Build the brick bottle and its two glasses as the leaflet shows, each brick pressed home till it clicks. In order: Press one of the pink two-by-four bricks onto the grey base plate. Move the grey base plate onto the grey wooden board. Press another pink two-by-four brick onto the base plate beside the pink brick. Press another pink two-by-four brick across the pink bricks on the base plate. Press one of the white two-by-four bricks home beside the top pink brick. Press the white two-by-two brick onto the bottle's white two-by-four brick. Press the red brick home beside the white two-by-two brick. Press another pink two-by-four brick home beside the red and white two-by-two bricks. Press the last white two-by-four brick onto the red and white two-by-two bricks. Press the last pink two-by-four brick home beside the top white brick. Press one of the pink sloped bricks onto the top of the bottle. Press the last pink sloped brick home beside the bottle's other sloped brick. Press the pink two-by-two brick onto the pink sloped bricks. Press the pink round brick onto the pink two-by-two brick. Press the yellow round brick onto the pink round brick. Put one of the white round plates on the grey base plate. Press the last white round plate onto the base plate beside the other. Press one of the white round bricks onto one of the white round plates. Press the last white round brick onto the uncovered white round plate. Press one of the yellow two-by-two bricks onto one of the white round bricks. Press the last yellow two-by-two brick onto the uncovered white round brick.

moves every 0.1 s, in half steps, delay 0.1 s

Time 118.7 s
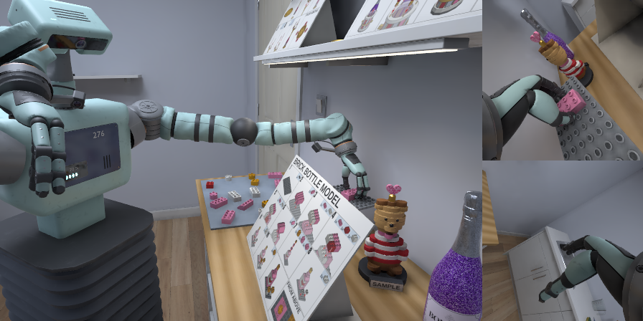C517 R439532334500595468569476431081t513490603i518589604m503589605e364499318 L577589458499600500456499590026t512480604i517441605m504441605e498549491

L496496501 B500500528
Lt502482495i500512497 B500500539
B500500549
Lt502483495i500511497 B500500558
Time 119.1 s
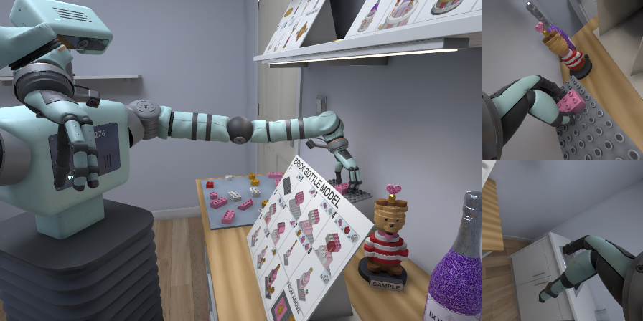C517 R448532339503595468574476437081t513490603i518589604m503589605e374499317 L576590473499600501449499586026t512480604i517441605m504441605e494549499

Lt501484496i500510497m500506498 B500500566
B500500571
Lt501483495i499511497 B500500575
Lt502481495i499512497m500507498 B500500576
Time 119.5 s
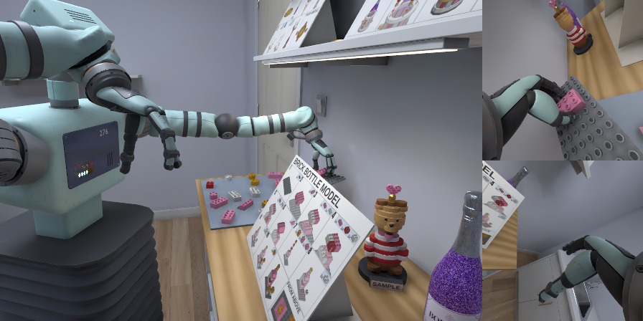C517 R469532356510595469586476455081t513490603i518589604m503589605e406499319 L564590515499600500431499573027t512480604i518441605m504441605e476549526

B500500576
Lt502480494 B500500573
B500500568
Lt501482495 B500500561
